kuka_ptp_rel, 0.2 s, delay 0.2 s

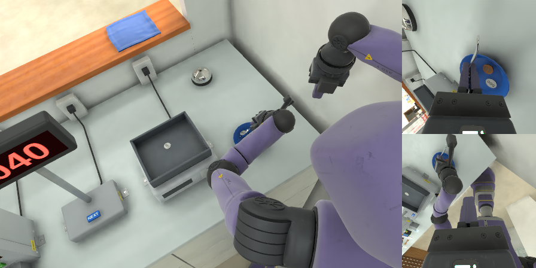R joints 118 -7 -92 56 -67 93 61, 380 96 298, 5 9 -99, 5 -100 -9, 0. L joints 40 34 -45 92 10 -95 -1, 431 246 44, 37 48 -79, -44 -66 -61, 2. Torso joints 405. Camera -67 166 827, 46 27 -85, 27 -95 -15

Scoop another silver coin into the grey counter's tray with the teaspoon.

R: PTP_REL {A1 0.01, A2 0.03, A3 0.01, A4 0.07, A5 0.00, A6 -0.01, A7 0.04}
L: PTP_REL {A1 -0.65, A2 -1.86, A3 -4.35, A4 -1.60, A5 -8.12, A6 -1.05, A7 3.13}
L: GRIP(0.0)
